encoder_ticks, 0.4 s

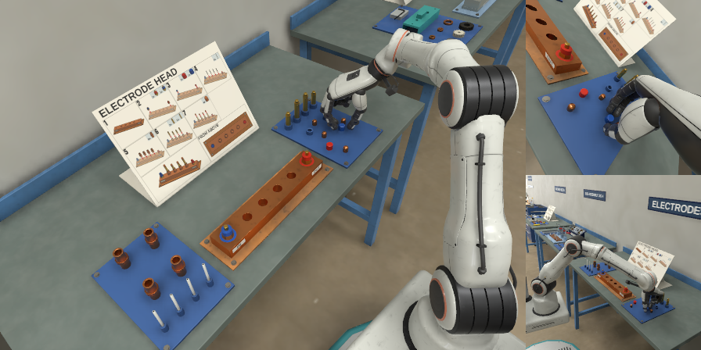R joints 42 33 81 21 73 -114, 623 -321 24, 0 0 -100, 84 54 0, 26, tips 21 43 177, 33 90 178, 9 91 178, -14 57 94, -30 56 85. Torso joints 408. Base. Camera 46 449 826, 54 -41 -73, -66 -75 -7
2522,2422,2969,2288,2876,753,26,21,43,177,33,90,178,9,91,178,-14,57,94,-30,56,85,408,0,0,2048

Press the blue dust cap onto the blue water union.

2522,2423,2973,2292,2870,751,26,21,45,177,33,88,178,9,88,178,-14,57,94,-29,55,84,408,0,0,2048
